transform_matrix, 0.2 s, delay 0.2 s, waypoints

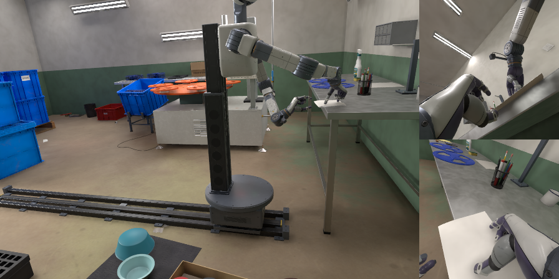R 567 149 814, -22 26 -94, 75 66 0, 63, tips 16 -8 123, 16 96 126, 6 44 74, -10 40 67, -21 39 60. L 439 169 801, 99 15 0, 0 0 -100, 23, tips 15 -20 124, 15 -73 125, 6 -44 74, -10 -40 66, -22 -39 59. Base. Camera 302 -1618 1146, -27 91 -30, 96 26 -7
right matrix: -0.618 0.755 -0.221 0.567 0.709 0.656 0.259 0.149 0.340 0.003 -0.940 0.814; gripper: 0.063; thumb: 0.016 -0.008 0.123; index: 0.016 0.096 0.126; middle: 0.006 0.044 0.074; ring: -0.010 0.040 0.067; little: -0.021 0.039 0.060
left matrix: 0.154 0.003 0.988 0.439 -0.988 0.004 0.154 0.169 -0.003 -1.000 0.003 0.801; gripper: 0.023; thumb: 0.015 -0.020 0.124; index: 0.015 -0.073 0.125; middle: 0.006 -0.044 0.074; ring: -0.010 -0.040 0.066; little: -0.022 -0.039 0.059
base: 0.000 0.000 0.000

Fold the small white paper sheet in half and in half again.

right matrix: -0.610 0.759 -0.228 0.556 0.715 0.652 0.254 0.128 0.341 -0.008 -0.940 0.847; gripper: 0.070; thumb: 0.015 -0.011 0.124; index: 0.016 0.104 0.124; middle: 0.006 0.044 0.075; ring: -0.010 0.040 0.066; little: -0.022 0.039 0.060
left matrix: 0.151 0.001 0.989 0.440 -0.989 0.008 0.151 0.169 -0.008 -1.000 0.002 0.801; little: -0.021 -0.040 0.058
